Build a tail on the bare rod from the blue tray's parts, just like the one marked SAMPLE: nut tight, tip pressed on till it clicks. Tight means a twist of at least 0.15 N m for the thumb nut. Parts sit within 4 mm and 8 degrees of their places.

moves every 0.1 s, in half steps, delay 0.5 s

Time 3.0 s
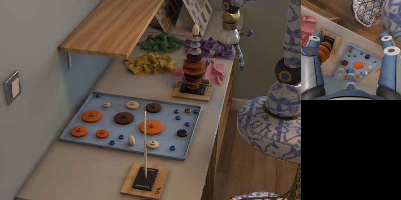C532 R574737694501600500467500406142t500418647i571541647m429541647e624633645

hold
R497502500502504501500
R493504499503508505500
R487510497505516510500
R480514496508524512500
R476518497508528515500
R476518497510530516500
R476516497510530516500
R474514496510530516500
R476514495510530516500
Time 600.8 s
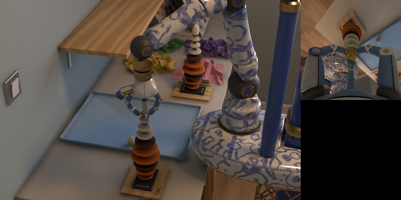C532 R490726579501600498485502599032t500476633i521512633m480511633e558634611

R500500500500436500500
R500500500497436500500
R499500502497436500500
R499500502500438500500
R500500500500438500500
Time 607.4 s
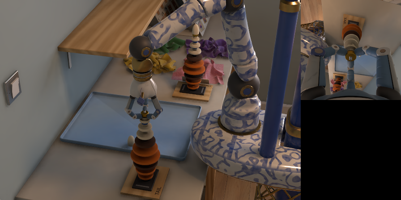C532 R489726578502600498422503563021t500481632i516509632m484509632e557634612

R500498500503582500500
R500500500503582500500
R500498500502582501500
R500498500502568501500t500502499m503497498
R500500500500536500500t500501499i496500499m502496498
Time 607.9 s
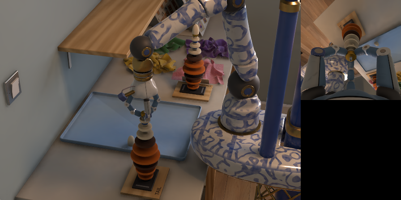C532 R490726579501600498494502600021t500481632i516509632m484509632e559634611

Ri496501499
R500498500500502500500
Rt500502499i495501499m503495498
Ri494501498m503495497
Rt500501499i497500498m502497498
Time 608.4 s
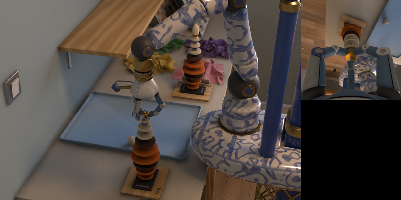C532 R491726579499600499550501586021t500482632i517507632m485510632e559634611

Rt500499500i500500499m501500500
Ri501500500m499500500
Rt500498500i502501500m498501500
R500500500t500497500i502502500
Rt500497500i502502500m497501500
Ri502502500
Rt500499500
Ri501502500m498500500
Rt500499501
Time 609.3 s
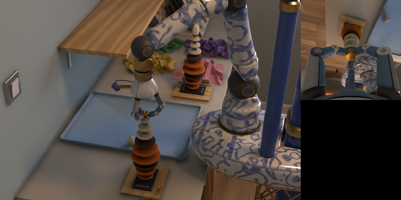C532 R491726579500600499552501585024t500480632i518508632m483511633e559634611

hold
hold
Ri500501500
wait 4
R500500500500488500500
R500500500500464500500
R502500501498444499500
R502498501498436499500
R500498500499436502500
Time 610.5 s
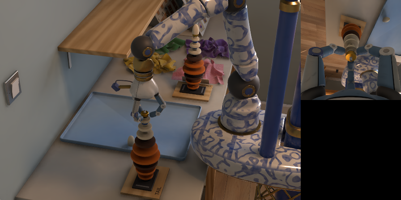C532 R491726579500600499552501585032t500476633i521512632m479512633e559634611

R500500500499436502500
R500500500498448499500
R499500502498474499500
R500500500500492500500
hold
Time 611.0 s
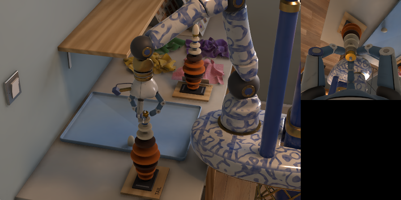C532 R490726580501600498520502598032t500476633i521512632m479512633e559634611

R500498500
hold
hold
R500500500
hold
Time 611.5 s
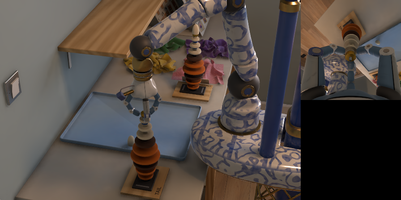C532 R490726579501600498485502599032t500476633i521512632m479512633e558634611

hold
Rt500505500i496498500m504498500
hold
Rt500505500i496498500m504498500
Rt500504500i496498500m504497500
Rt500498500i496498500m502499500
Rt500500499i499499499m502499499
Rt500502498i497498497m504498497
Rt500504497i495497496m506497496
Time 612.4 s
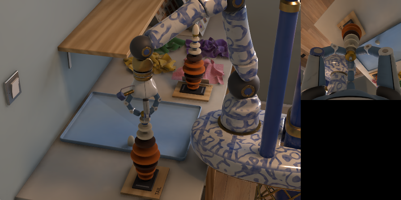C532 R489726579501600498485502599026t500480633i518511632m482511633e558634611

hold
Rt500504498m506497497
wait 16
R500500500500504500500
R500500500500512500500
R500498500500520500500
R500498500500522500500
R500500500500522500500
R500500500500520500500
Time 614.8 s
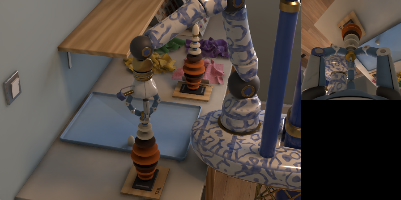C532 R490726579501600498485502599021t500482632i516509632m484509632e558634611

R500498500500520500500m504494497
R500498500500522500500
R498500499500522500500
R500500500502522501500
R500500500502522501500i494499497m503493497
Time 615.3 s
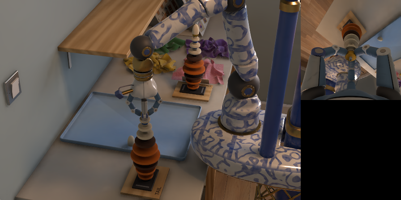C532 R490726579501600498500502600021t500482632i516508632m485511632e559634611

R500500500501522498500
R499500502501518498500
R499500502500514500500i493500497m504496497
R502498501500510500500
R502498501500508500500
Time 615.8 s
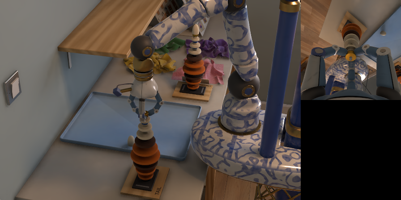C532 R490726580500600498521502598021t500482632i517508632m486511632e559634611

R500500500500508500500
R502500501500508500500
R502500501500508500500
R500498500500506500500
R500498500500508500500
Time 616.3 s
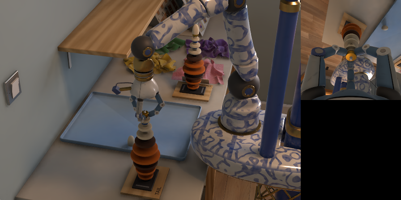C532 R491726579500600499533501594020t500482632i517508632m485508632e559634611

R502500501500498500500
Ri492501497
hold
hold
hold
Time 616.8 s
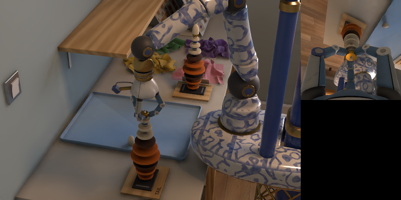C532 R491726579500600499539501592020t500482632i517508632m485508632e559634611

Rt500502499i496500499m502498499
Rt500501500i499500500m501500500
Rt500499500i501500500m499500500
R500500500t500498500i501501500m498501500
Rt500498500i502501500
Rt500497500i502502500m497501500
Rt500497500i502502500m497501500
Rm497502500
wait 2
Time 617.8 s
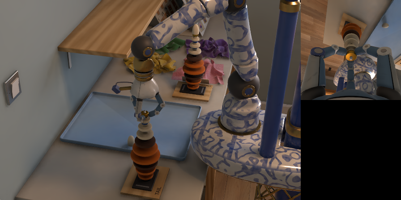C532 R491726579500600499538501593024t500479632i518509632m483509632e559634611

Ri500501500
hold
hold
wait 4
R500500500500490500500
R500500500500470500500
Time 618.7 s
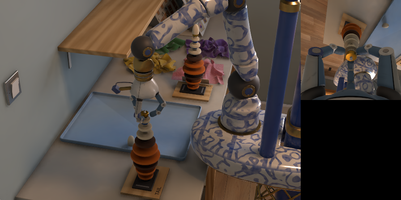C532 R491726579500600499538501592031t500476632i520512632m479511633e559634611

R499498502500456500500
R499498502500450500500
R500500500498448499500
R500500500498448499500
R502500501499458502500
R502500501499478502500
hold
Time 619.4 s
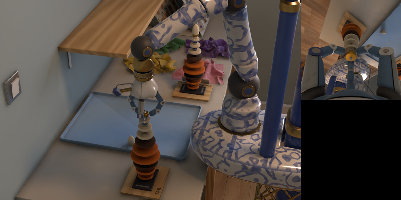C532 R490726579500600499516501599031t500476632i520512632m479511633e559634611

hold
hold
hold
hold
hold
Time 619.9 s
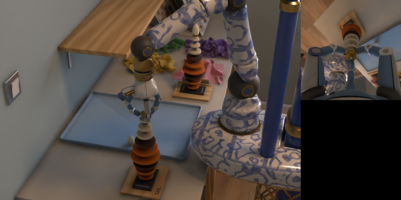C532 R490726579500600498482502598031t500476632i520512632m479511633e559634611

Rt500505500i496497500m504498500
hold
Rt500505500i496498500m504498500
Rt500504500i499500500m504498500
Rt500498500m504498500
Rt500500499i498499499m502499499
Rt500503497i493496496m505497496
Rt500506496i490494494m508495494
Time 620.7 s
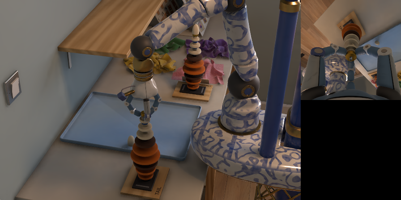C532 R490726579500600498483502598024t500480633i518510633m482510633e559634611

hold
R500498500
Rm507496495
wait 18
R500498500500504500500
R500498500501512498500
R501498498501520498500
R501498498500522500500
R500498500500522500500m507495495
R500498500500522500500t500506497i490495494m508494494
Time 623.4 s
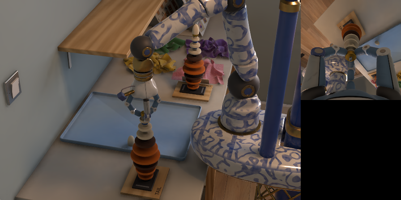C532 R490726579501600498484502599020t500482631i516509632m485508632e559634611

R500498500500522500500t500505498i490497495m507494495
R500498500500522500500t500506497i489497494m507493494
R500498500502522501500t500507496i488496493m508491493
R500498500502522501500
R500498500500522500500m508490493
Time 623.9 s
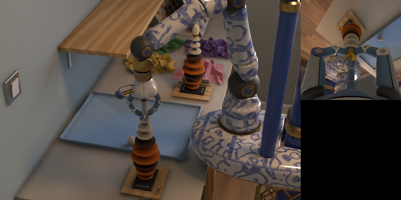C532 R490726580501600498500502600020t500482631i516508632m486510632e559634611

R500498500500522500500i488497493
R500498500500520500500
R500498500500514500500
R500498500500510500500m507489493
R500498500500508500500
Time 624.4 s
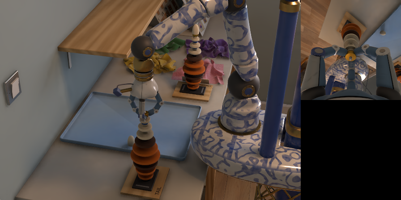C532 R490726580500600498520502598019t500482632i516507632m487510632e559634611

R500498500501508498500
R500498500501508498500i487498493m506488493
R500498500500508500500
R500498500500508500500
R500498500500510500500
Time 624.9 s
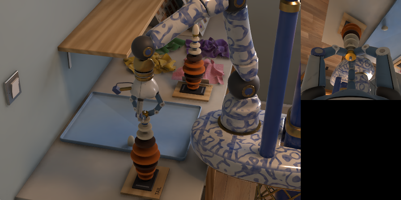C532 R491726580499600498533502594019t500482632i516507632m487511632e560634611

R500500500500498500500t500508495m506487493
hold
hold
hold
Rm509495494
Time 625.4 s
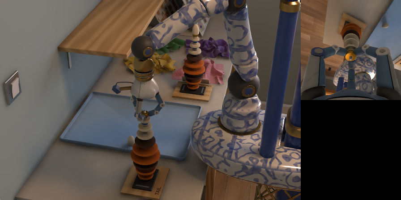C532 R491726580500600499538501592019t500482632i516508632m487510632e559634611

Rt500504498i493498496m505498497
Rt500501500i499500500m501500500
Rt500499500i501500500m499500500
Rt500498500i501501500m499500500
Rt500498500m498501500
Rt500498500i501502500m498501500
Rt500497499i503502499m497502499
Ri502501500m498501500
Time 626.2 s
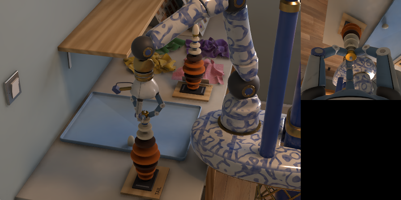C532 R491726579500600499536501593022t500481632i517509633m483505632e559634611

Rt500499500i502501500m498503500
Rt500499501m499504501
Rm499504501
Rm500503501
Rm500502501
hold
Rm500501500
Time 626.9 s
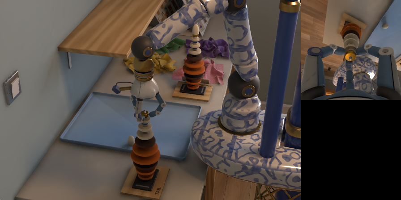C532 R491726580500600499537501593029t500477631i520511632m480507631e559634611

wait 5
R500498500t500505500i496498500m504498500
R500496500
Ri496498500m504498500
Rt500501500i496498500m504497500
Rt500498500i500500501m504497500
Rt500499500i499500500m501500500
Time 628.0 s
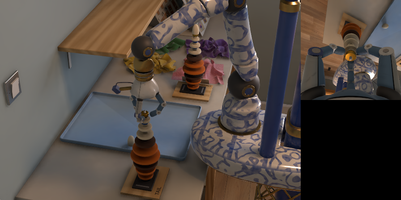C532 R491726580500600499537501593031t500476632i520511632m480512632e559634611

Rt500504498i494497496m505497496
R500500500t500508496i489494493m509495493
Rt500505498i493496496m506497496
Rt500504497i493496495m507497495
Rt500505497i492495495m508496495
Rt500506496i491495493m509495494
Ri490494494
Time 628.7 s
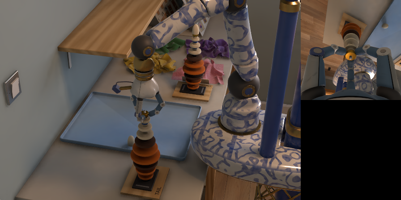C532 R491726580500600499537501593022t500480632i516510633m484509633e560634611

R500498500500502500500m510495494
R500496500500504500500t500506496i490494493
R500496500500506500500
R500498500500506500500t500507496i489494492m510495493
R500498500500504500500
R500498500500504500500i488494492m511495493
R500496500500506500500t500508495m511494492
R500496500500506500500t500509495i486493491m512494491
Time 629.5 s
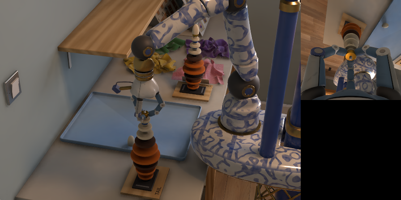C532 R491726580500600499539501592020t500481631i516509632m485508632e560634611

R500496500500504500500
R500496500500504500500
R499496502500506500500i486493490
R499498502500506500500
R499498502500506500500
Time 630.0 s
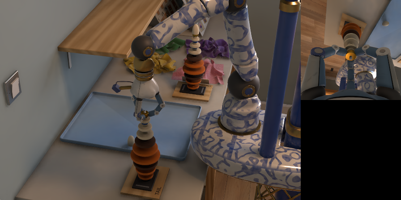C532 R491726579500600499543501590019t500481631i516509632m486508632e560634611

hold
R499498502500504500500
hold
hold
R499498502500502500500i485494490m511492492
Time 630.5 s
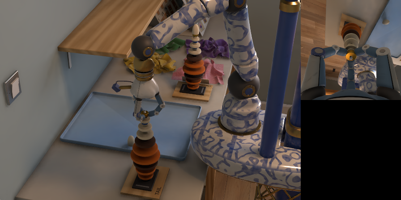C532 R491726579500600499547501588019t500482632i516508632m486509632e559634611

hold
R499498502500502500500
hold
R499498502500504500500
hold
Ri484495490
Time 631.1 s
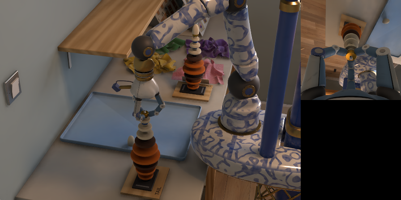C532 R491726579500600499548501588019t500482632i516508632m486509632e560634611

hold
R499498502500502500500
R499498502500504500500
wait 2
R499498502498502499500
R499498502498504499500
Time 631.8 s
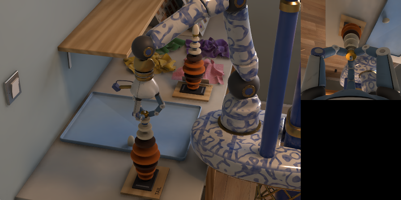C532 R491726579499600499550501587019t500482632i516508632m486509632e560634611

R499498502500504500500i484496490m510491492
hold
R500498503500502500500
hold
R500500500500500500500
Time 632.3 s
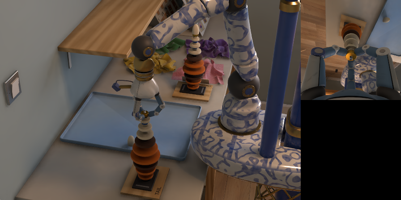C532 R491726579500600498551501586019t500482632i516508632m486509632e559634611

hold
hold
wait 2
R500500500500502500500
R500500500500504500500
hold
